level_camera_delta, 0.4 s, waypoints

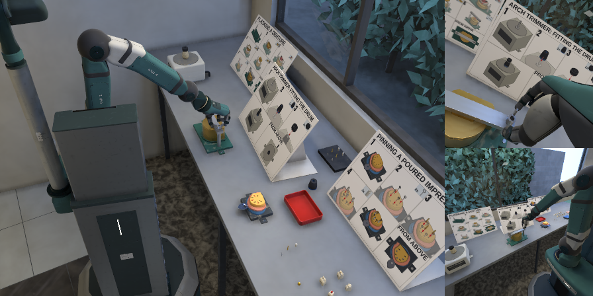R -8 1013 1305, 0 98 19, 99 -2 13, 22, tips 15 21 124, 16 71 125, 6 45 62. Base. Camera 1940, 0 66 75, 100 0 0

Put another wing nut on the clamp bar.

R500501500500501500485t500509498i501492498m500500500 B499500500
